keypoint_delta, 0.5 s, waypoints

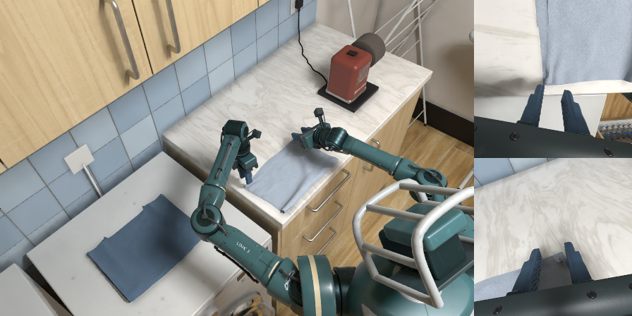R 153 1111 1029, -48 56 68, 82 0 58, 34. L -45 1112 837, 9 99 -11, 58 -14 -80, 26. Camera 2069, -5 77 64, 100 7 0

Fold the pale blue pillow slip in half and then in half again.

R513477485508514494508513493 L521485484461508516492496531
